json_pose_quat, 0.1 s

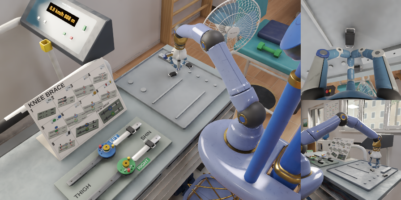R 589 -233 44, 0 0 -100, 63 -77 0, 4, tips 0 -10 132, 8 5 133, -8 5 132. Base. Camera -133 875 1138, 44 -53 -72, -76 -65 1
{"arm": {"position": [0.589, -0.233, 0.044], "rotation": [0.001, -0.942, -0.336, 0.001], "gripper": 0.004, "thumb": [0.000, -0.010, 0.132], "index": [0.008, 0.005, 0.133], "middle": [-0.008, 0.005, 0.132]}, "base": [0.000, 0.000, 0.000]}

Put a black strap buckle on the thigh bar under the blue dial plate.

{"arm": {"position": [0.587, -0.249, 0.046], "rotation": [0.001, -0.964, -0.265, 0.001], "thumb": [0.000, -0.010, 0.133], "middle": [-0.009, 0.005, 0.132]}}
